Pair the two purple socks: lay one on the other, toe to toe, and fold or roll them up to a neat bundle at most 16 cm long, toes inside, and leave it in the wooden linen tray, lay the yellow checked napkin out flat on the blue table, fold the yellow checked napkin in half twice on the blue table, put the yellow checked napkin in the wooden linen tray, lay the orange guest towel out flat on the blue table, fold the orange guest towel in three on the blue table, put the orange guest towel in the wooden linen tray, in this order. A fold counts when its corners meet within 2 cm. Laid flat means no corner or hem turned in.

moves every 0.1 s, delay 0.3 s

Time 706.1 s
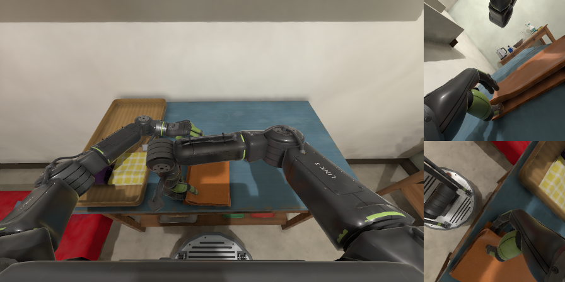C551 R486629296564577500423564503033t515523625i523571625m506571625r490540566l479539559e548577308 L488630352564577500424564503032t515477624i523429625m506429625r490459564l479461559e413591289 E500551

R491499499m500501500 L491499499i500499500
R491499500 L491499499
R491499500 L491499499t500503501
R492498499501500501500t500499500i500501500m500501500 L491499499t500505500i500499500m500498500
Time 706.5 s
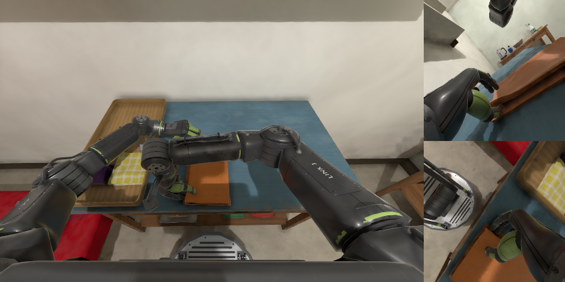C551 R483629296565576500424565503037t515521625i523573625m506573625r490540566l479539559e544577307 L485630352564576500424564503036t515479624i523428625m506427625r490460565l479461559e411591289 E500551

R493494499501501503500 L493496499499499502500
R494490500501501505500t500498500i500502500m500502500 L494493499499498504500t500507500i500498500m500498500
R495485500501501506500 L494487499499498504500e487488499
R495481500501501507500t500498500i500502500m500502500e505488506 L494483499498498504500i500498500m500498500
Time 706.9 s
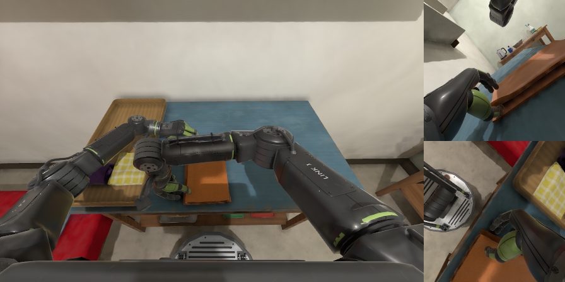C551 R479628296564577500423564503038t515520625i523573625m506574625r490540566l479539559e541576307 L481629352564577500423564503038t515479624i523427625m506426625r490460566l479461559e409590288 E500551

R497480500501501507500t500498500 L494481498498498505500t500499500
R499481501501502506500t500497500i500503500m500503500e508486506 L493482497498497505500i500498500m500498500
R503484501501505507500m500502500 L492482496499493504500
R509486501501507509500t500497500i500503500m500503500e521489506 L490483494499489503500t500501500i500498500m500498500
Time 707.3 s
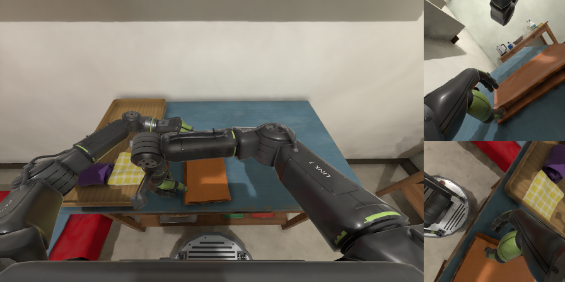C551 R476621297557582500418557506042t515518625i523575625m507576625r490540566l479539559e543572308 L478624352559581500419559499046t515485625i524424625m506424625r490460566l479461559e404585287 E500551

R515487502501508509500 L488483490500487502500t500501500
R520487504502508509500t500496500i500503500m500503500 L487482488500487502500t500502500i500498500m500498500
R525488504502508509500t500497500 L486482486500488502500
R530488504501508509500t500496500i500503500m500503500 L486482485500488502500t500502500i500498500m500498500
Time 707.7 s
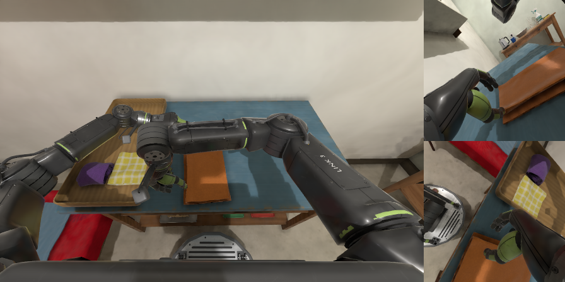C551 R478615297545589497412545514049t515515625i523579625m507579625r490540566l479539559e552568311 L473616350554584507417554486048t515485625i524422625m506422625r490460566l479461559e394580280 E500551

R532488505501508509500 L486483484499487502500m500499500
R533490505501508509500t500497500i500503500m500503500 L486483484499487502500t500502500i500498500m500498500
R534491506502508509500 L487484485500487502500m500499500
R535492506502508509500t500497500i500504500m500504500 L489485486500488503500t500502500i500498500m500498500
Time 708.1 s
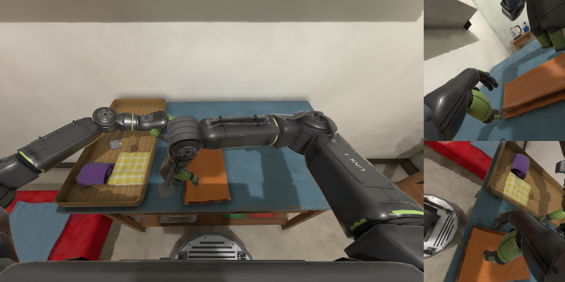C551 R488611299533594495409534525055t515511625i523582625m507582625r490540566l479539559e571569310 L467610345549586515419552472051t515486625i524421625m506420625r490460566l479461559e383572269 E500551

R533494505501508509500 L491487488500488503500
R531496505501508508500t500497500i500503500m500503500 L493490491500488502500
R529498506502508506500 L496494495
R528499507502509505500t501496500i500503500m500503500 L499497498500498500500
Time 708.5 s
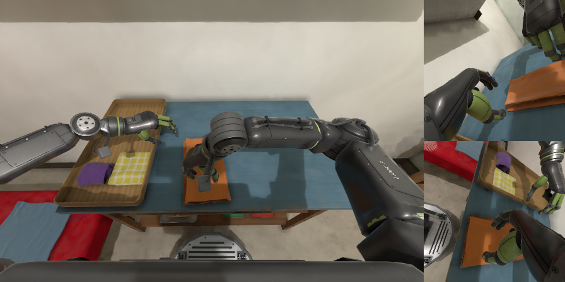C551 R502607302519598494409520537061t515509625i523585625m507585625r490540566l479539559e592571304 L461604339542588524424548456054t515488625i524419625m506418625r490460566l479461559e376563259 E500551

R528499509502509504500
R528499509503509503500t500496500i500503500m500503500e531495478
R528499509503509503500t500498500i500502500
R528499509503509504500t500497500i500503500m500503500
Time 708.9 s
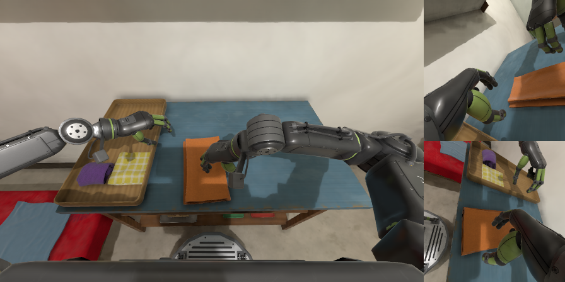C551 R513607306509599495413510549068t515505625i524588625m507588625r490540566l479539559e607572294 L459602338539588527428548450055t515488625i524418625m506418625r490460566l479461559e375561257 E500551

R526499510503509504500
R523499509503509504500t500497500i500503500m500503500
R519500507502510504500
R515500505502509503500
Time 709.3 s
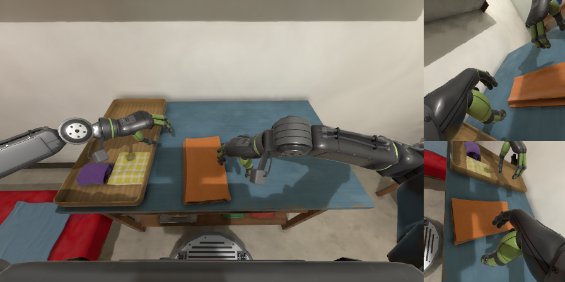C551 R525606310503600499420503560074t515502625i524591625m507592625r490540566l479539559e619569283 L459602338539588527428548450055t515488625i524418625m506418625r490460566l479461559e375561257 E500551

R509499503502505502500
hold
hold
hold
